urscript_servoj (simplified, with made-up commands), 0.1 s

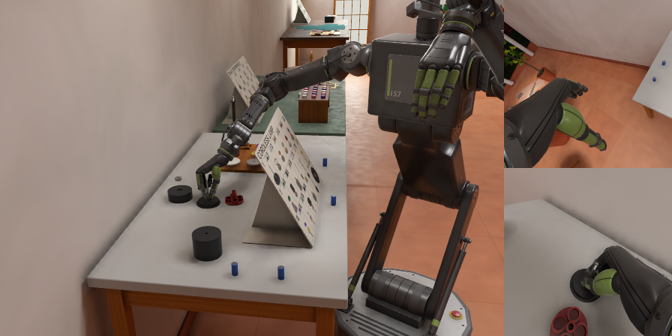R joints 25 67 -44 91 30 -39 90, 531 -452 27, 31 27 -91, 74 -68 5, 0, tips 16 45 124, 16 54 125, 6 44 67, -10 42 60, -22 41 54. L joints 87 30 -36 89 51 -115 33, 549 215 436, 0 0 -100, -100 0 0, 96, tips 15 12 123, 21 -106 124, 4 -106 125, -13 -107 122, -28 -104 102. Torso joints 423. Base. Camera 1483 538 708, -70 -59 -40, -64 77 -3
right: servoj([0.4341, 1.1764, -0.7764, 1.5810, 0.5301, -0.6765, 1.5675])
right: rq_move(255)
right: set_thumb([0.016, 0.045, 0.124])
right: set_index([0.016, 0.054, 0.125])
right: set_middle([0.006, 0.044, 0.067])
right: set_ring([-0.010, 0.042, 0.060])
right: set_little([-0.022, 0.041, 0.054])
left: servoj([1.5137, 0.5187, -0.6231, 1.5516, 0.8914, -2.0059, 0.5806])
left: rq_move(0)
left: set_thumb([0.015, 0.012, 0.123])
left: set_index([0.021, -0.106, 0.124])
left: set_middle([0.004, -0.106, 0.125])
left: set_ring([-0.013, -0.107, 0.122])
left: set_little([-0.028, -0.104, 0.102])
set_torso([0.423])
set_base([0.000, 0.000, 0.0000])

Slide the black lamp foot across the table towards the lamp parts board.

right: servoj([0.3807, 1.2027, -0.7451, 1.6237, 0.4674, -0.7258, 1.6774])
right: set_thumb([0.016, 0.047, 0.123])
right: set_index([0.017, 0.051, 0.124])
right: set_little([-0.021, 0.041, 0.054])
set_base([0.000, 0.000, 0.0004])
